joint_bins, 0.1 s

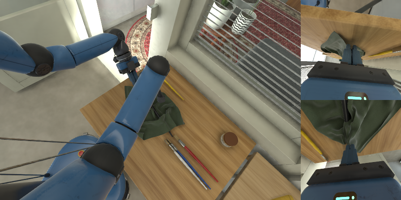R joints -24 24 72 13 -91 -65, 536 46 73, -1 24 -97, -100 0 1, 2. L joints 6 23 56 43 -89 -104, 547 113 32, -5 -69 -72, 100 -6 0, 7. Torso joints 724. Base. Camera 293 -200 679, 35 27 -90, 76 -65 9

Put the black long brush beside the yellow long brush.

129 126 130 131 130 127 12 128 132 118 133 129 122 24 128 128 128 128
